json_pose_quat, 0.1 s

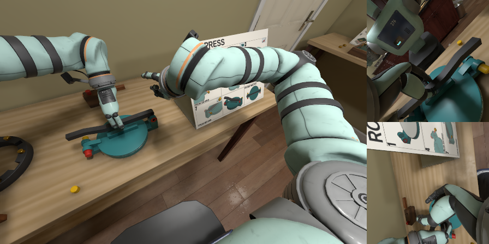R 479 -83 204, 83 53 -18, 2 -35 -94, 21, tips 13 16 104, 13 63 105, 5 36 62. L 466 40 87, 0 0 -100, 99 13 0, 11, tips 12 -27 104, 18 -49 105, 3 -51 105. Base. Camera 158 -34 439, 54 -29 -79, -39 -92 7
{"right": {"position": [0.479, -0.083, 0.204], "rotation": [0.510, -0.722, 0.260, -0.389], "gripper": 0.021, "thumb": [0.013, 0.016, 0.104], "index": [0.013, 0.063, 0.105], "middle": [0.005, 0.036, 0.062]}, "left": {"position": [0.466, 0.040, 0.087], "rotation": [0.003, -0.659, -0.752, 0.000], "gripper": 0.011, "thumb": [0.012, -0.027, 0.104], "index": [0.018, -0.049, 0.105], "middle": [0.003, -0.051, 0.105]}, "base": [0.000, 0.000, 0.000]}

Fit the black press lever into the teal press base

{"right": {"position": [0.479, -0.083, 0.205], "rotation": [0.509, -0.722, 0.259, -0.390]}, "left": {"position": [0.465, 0.040, 0.086], "gripper": 0.000, "thumb": [0.014, -0.043, 0.098], "index": [0.017, -0.038, 0.101], "middle": [0.003, -0.046, 0.103]}}
